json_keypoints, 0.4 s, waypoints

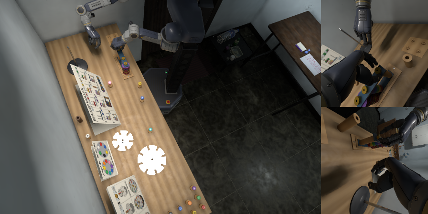R 583 -7 134, 25 43 -86, -86 50 0, 32, tips 15 23 124, 24 70 125, 6 71 126, -10 40 66, -22 39 60. L 398 24 149, -1 -1 -100, -100 5 1, 31, tips 15 -24 124, 24 -70 126, 7 -70 125, -10 -40 61, -22 -40 54. Base. Camera 304 948 1393, -14 -34 -93, -99 6 13
{"right": {"points": [552.5, -59.7, 237.8, 605.3, -20.5, 134.1, 560.5, 5.5, 134.1], "thumb": [15.5, 23.5, 124.4], "index": [23.8, 70.1, 125.2], "middle": [5.9, 70.6, 125.8], "ring": [-10.0, 39.8, 66.4], "little": [-21.6, 39.0, 59.8]}, "left": {"points": [399.1, 25.3, 269.1, 372.7, 25.0, 149.3, 423.1, 22.3, 148.8], "thumb": [15.1, -24.4, 124.4], "index": [23.9, -70.1, 125.5], "middle": [6.5, -69.6, 124.8], "ring": [-10.0, -40.4, 61.3], "little": [-21.9, -40.1, 54.4]}, "base": [0.0, 0.0, 0.000]}

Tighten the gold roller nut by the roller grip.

{"right": {"points": [552.8, -59.7, 237.7, 605.8, -20.6, 134.1, 560.6, 5.6, 134.0], "thumb": [15.6, 23.6, 124.4], "middle": [5.9, 70.8, 125.8], "little": [-21.3, 39.1, 59.9]}, "left": {"points": [399.1, 21.0, 268.9, 381.0, 2.0, 149.0, 415.6, 39.6, 148.7], "thumb": [15.1, -23.6, 124.5], "index": [23.8, -70.7, 125.4], "middle": [6.5, -70.2, 124.8], "ring": [-10.0, -40.3, 64.5], "little": [-21.4, -39.4, 58.2]}}
